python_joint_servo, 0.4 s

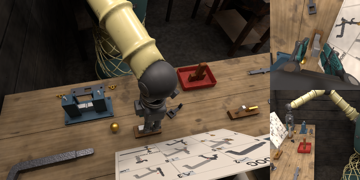R joints 136 14 15 77 -23 -63 -64, 882 -261 98, 0 0 -100, 97 -24 0, 48. Torso joints 431. Base. Camera 1058 -406 629, -48 25 -84, 43 90 1
arm.servo_j([2.374, 0.251, 0.263, 1.347, -0.406, -1.102, -1.113])
arm.gripper.move(0.048)
torso.move(0.431)
base.move(0.000, 0.000, 0.000)

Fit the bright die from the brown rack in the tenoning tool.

arm.servo_j([2.370, 0.251, 0.262, 1.347, -0.406, -1.099, -1.113])
arm.gripper.move(0.008)
